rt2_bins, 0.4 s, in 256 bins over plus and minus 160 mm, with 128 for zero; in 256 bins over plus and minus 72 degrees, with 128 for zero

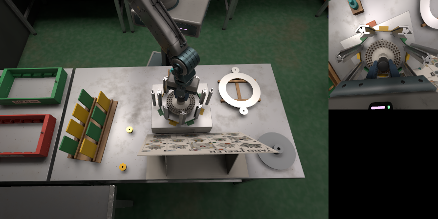R 524 227 143, 0 0 -100, -2 100 0, 30. Base. Camera 917 293 848, -40 -15 -90, -30 95 -3

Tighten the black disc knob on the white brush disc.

0 127 128 128 128 128 36 216 128 128 128
